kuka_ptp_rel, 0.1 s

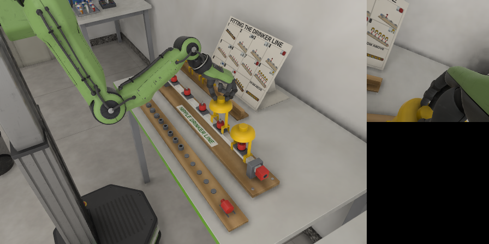R joints 7 16 108 -81 28, 510 -278 215, 0 0 -100, 91 -42 0, 21, tips 15 29 124, 24 63 125, 6 66 126, -10 43 56. Torso joints 896. Base. Camera 40 -964 786, 33 70 -63, 88 -47 -7

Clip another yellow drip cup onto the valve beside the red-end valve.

PTP_REL {A1 -0.26, A2 0.13, A3 -0.03, A4 0.60, A5 0.41}
GRIP(5.9)
SET_thumb({thumb_x -1.0, thumb_y -1.2, thumb_z 0.1})
SET_index({index_x -0.1, index_y 1.0, index_z 0.0})
SET_ring({ring_x 0.0, ring_y 0.0, ring_z 1.0})
